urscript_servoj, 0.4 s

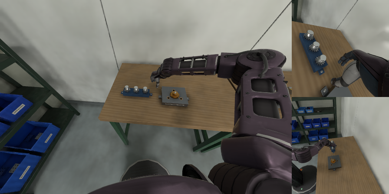R joints 103 41 -118 98 64 -45 60, 576 -135 120, -1 0 -100, 98 22 -1, 46, tips 13 10 104, 20 68 105, 5 69 105, -9 34 56, -18 33 50. Torso joints 686. Base. Head -8 51. Camera 127 -13 551, 62 -9 -78, -14 -99 0
servoj([1.7927, 0.7189, -2.0639, 1.7177, 1.1101, -0.7897, 1.0412])
rq_move(109)
set_thumb([0.013, 0.010, 0.104])
set_index([0.020, 0.068, 0.105])
set_middle([0.005, 0.069, 0.105])
set_ring([-0.009, 0.034, 0.056])
set_little([-0.018, 0.033, 0.050])
set_torso([0.686])
set_base([0.000, 0.000, 0.0000])
set_head([-0.1380, 0.8905])

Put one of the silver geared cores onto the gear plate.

servoj([1.7454, 0.5899, -2.0519, 1.5941, 1.1986, -0.6882, 0.8750])
